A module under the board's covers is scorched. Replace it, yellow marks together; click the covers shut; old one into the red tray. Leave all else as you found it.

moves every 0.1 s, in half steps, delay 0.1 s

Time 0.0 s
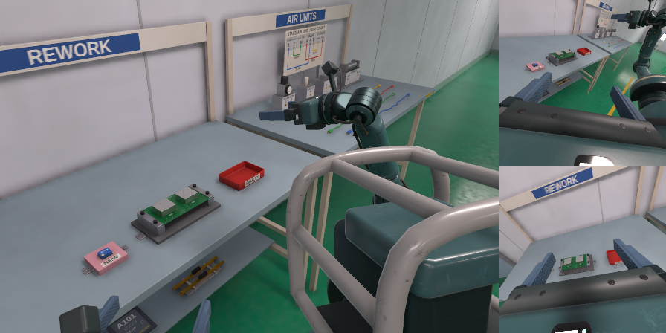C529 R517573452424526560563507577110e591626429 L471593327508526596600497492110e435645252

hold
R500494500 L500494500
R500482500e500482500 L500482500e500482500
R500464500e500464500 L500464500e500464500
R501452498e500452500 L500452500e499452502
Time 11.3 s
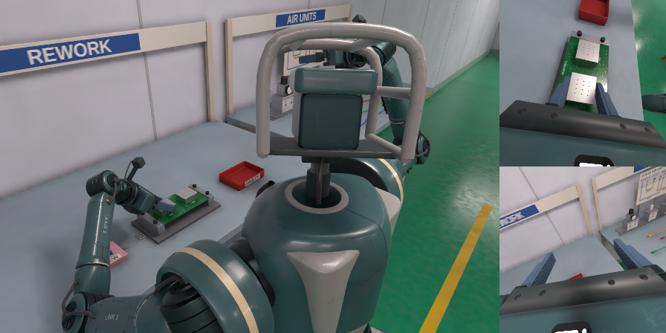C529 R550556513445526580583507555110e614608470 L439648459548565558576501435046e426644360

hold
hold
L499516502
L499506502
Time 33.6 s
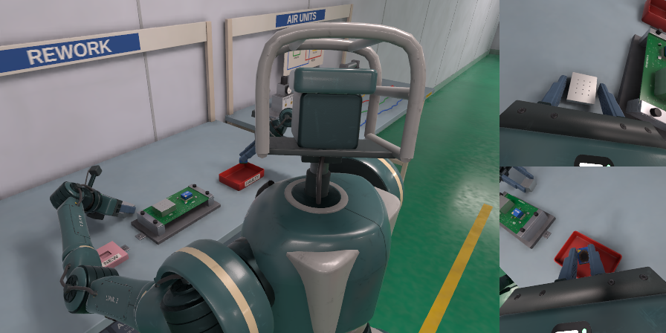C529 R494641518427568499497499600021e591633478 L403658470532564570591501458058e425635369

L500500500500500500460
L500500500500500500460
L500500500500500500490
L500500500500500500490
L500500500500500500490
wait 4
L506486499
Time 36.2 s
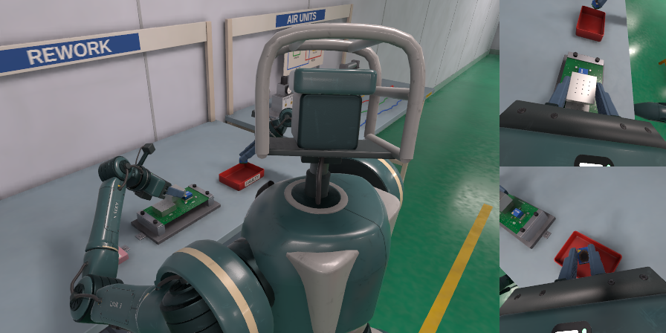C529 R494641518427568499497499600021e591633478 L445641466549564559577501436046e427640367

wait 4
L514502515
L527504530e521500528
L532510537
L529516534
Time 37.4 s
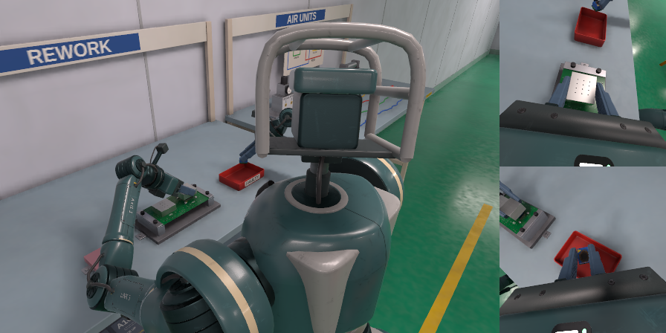C529 R494641519427568499497499600021e591633478 L452645475549564559576501436046e433640374

L500512500
L500514500
L500514500
L500516500
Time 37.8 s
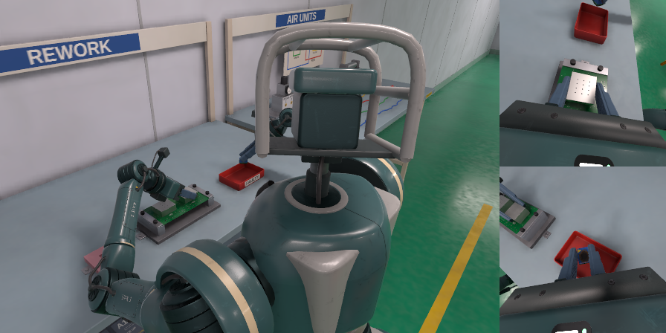C529 R494641518427568499497499600021e591633478 L452648475549564559576501436046e433642373

L500522500498500499500
L500528500
hold
hold
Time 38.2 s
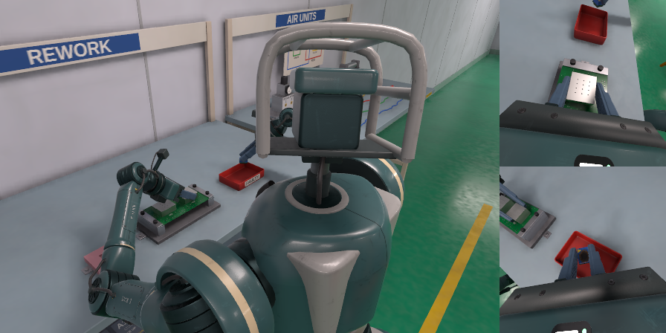C529 R495641518427568499497499600021e591633478 L452649475550562560576501436046e433643372

L500516500
L500506500
L500500500
L500494500
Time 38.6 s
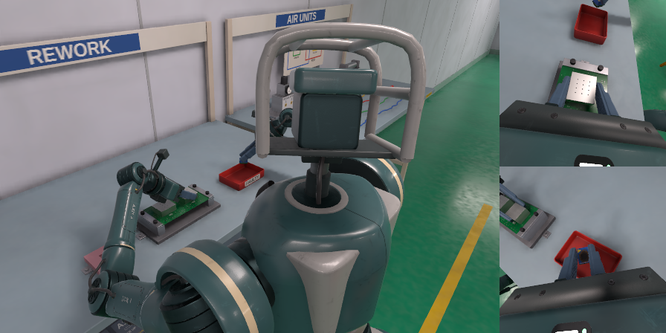C529 R494641518427568499497499600021e591633478 L452649475550563560576501436046e433643372

L500492500
hold
hold
R493518500 L499494502500500500515
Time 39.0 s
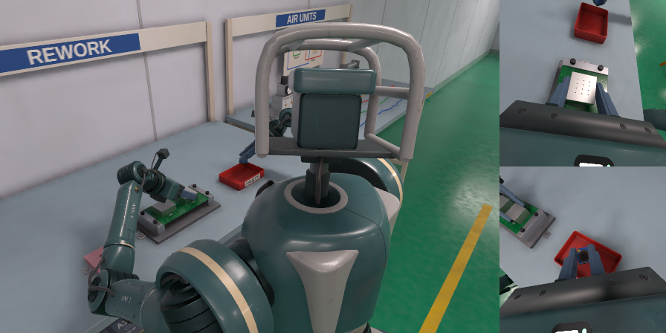C529 R494641519427568499497499600021e591633478 L452649475550564559576500436046e433642373

R487538498 L499496502
R485552496 L498500499
R488554499
R494548501
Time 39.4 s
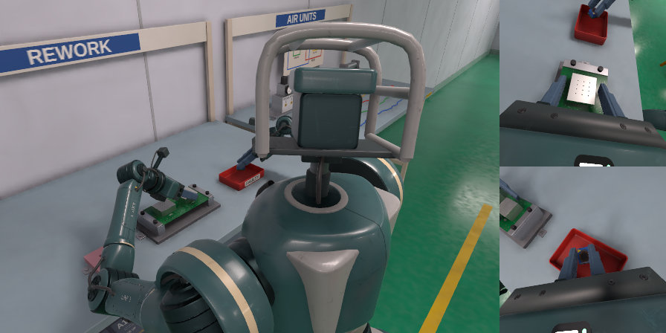C529 R492649518427568498497499600021e590635477 L452648475550563559576500436061e433642373

R500536500 L500500500
R500524500 L498486499
R500516500500500500514 L498470496
L490454487
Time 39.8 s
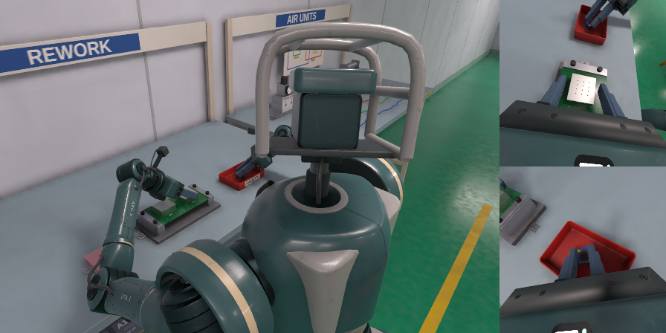C529 R491656518427568498497499600021e590638475 L452646475550564559576500436061e433641373

L480444477
L468438466
R500498500 L463438460499502502500e475476486
L464444461e480480487
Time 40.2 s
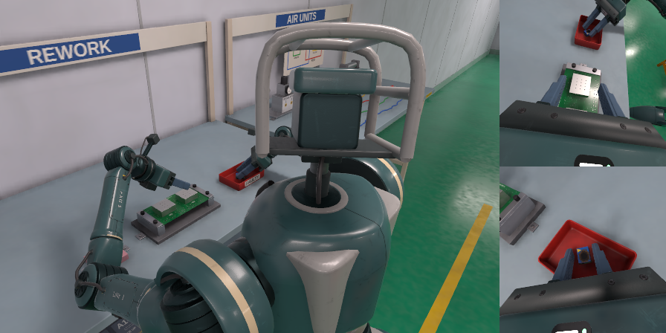C529 R491657518427568498497500600035e590639475 L447634469550563559576500436061e428637372

L474456468
L484476481
L495492494
R500500500
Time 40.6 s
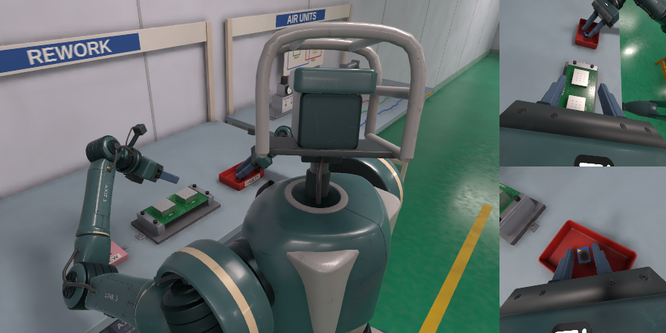C529 R491657518427568498497499600035e590638475 L442626463550564559576500435061e425633369

hold
R500498500
R500486500
R504470501
R516452499
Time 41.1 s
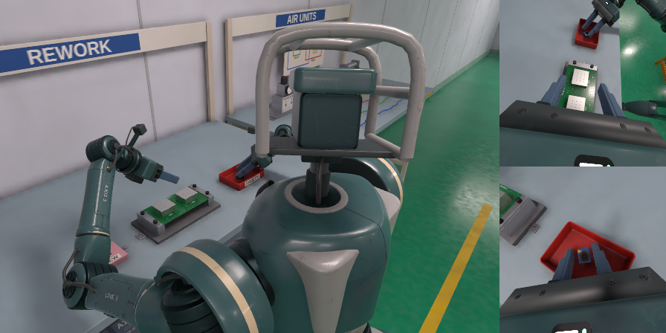C529 R491655518427568499497499600035e590638475 L443626463550564559576500435061e425633369

R530442500e516478505
R544436501
R553436503
R552444501
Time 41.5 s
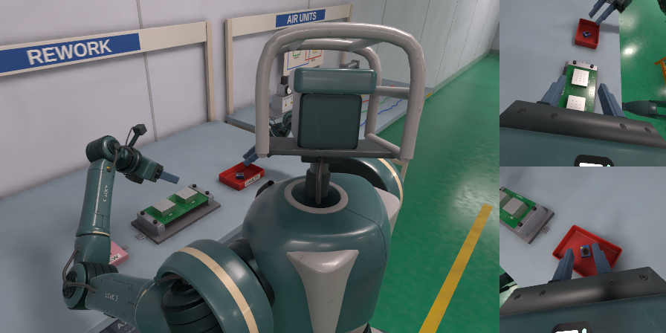C529 R499642518427568499498499600035e594633476 L443626463550564559576500435061e425633369

R540456500
R523476500
hold
R500500500
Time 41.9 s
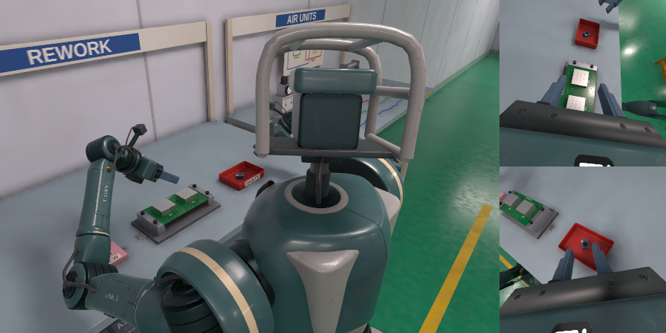C529 R506634518427568499497499600035e600627476 L443626463550564559576500435061e425633369

hold
hold
hold
hold
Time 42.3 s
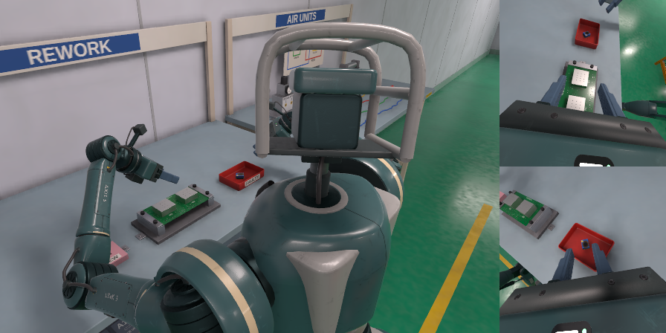C529 R506634518427568498497499600035e600627476 L443626463550564559576500435061e425633369

hold
hold
hold
hold
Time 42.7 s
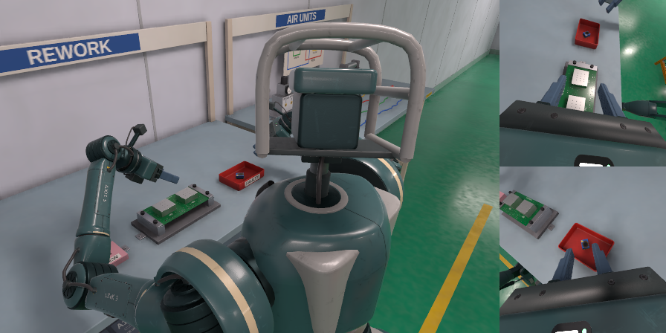C529 R506634518427568499497499600035e600627476 L443626463550564559576500435061e425633369

done
